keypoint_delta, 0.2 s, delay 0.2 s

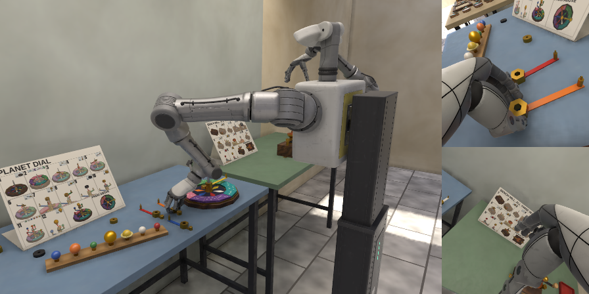R 420 90 1753, 0 100 0, -79 0 62, 104, tips 9 -10 133, 25 112 135, 7 113 135, -11 113 131. L -207 592 1214, -23 95 21, 71 1 71, 27, tips 15 -28 134, 25 -71 135, 7 -71 135, -11 -43 71. Base. Camera 611, 0 26 97, 100 1 0

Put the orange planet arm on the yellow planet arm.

R500500500500500500500500500 L510464511485500487510501508t501486497i499508499m499506498r500500495
